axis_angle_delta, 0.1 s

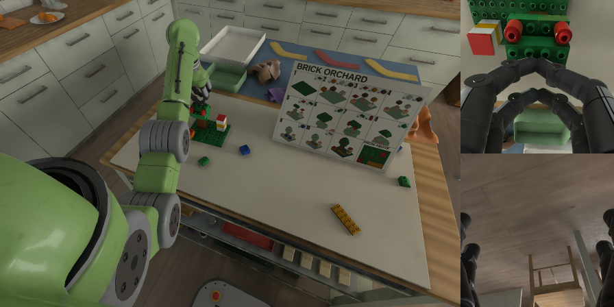R 156 -590 817, -6 -20 -98, 96 -27 0, 126, tips 18 -74 147, 18 74 147, -18 74 147, -18 -74 147. L 656 394 1012, 22 2 -97, -10 100 0, 0, tips 18 3 146, 18 -7 146, -18 -4 147, -18 6 147. Base. Head 24 52. Camera 98 28 1510, 56 25 -79, 40 -92 0

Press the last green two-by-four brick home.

right position: 0.1 0.0 0.0; rotation: -0.43 0.90 -0.05 0.1; index: 0.0 0.0 0.0; middle: 0.0 0.0 0.0; ring: 0.0 0.0 0.0
left position: 0.0 -0.1 -1.6; rotation: -0.49 0.86 -0.10 0.7; thumb: 0.1 -1.1 -0.5; index: 0.0 1.8 -0.9; middle: 0.0 1.6 -0.8; ring: 0.0 -1.7 -0.9
base: 0.0 0.0 0.0
head: 0.1 0.0
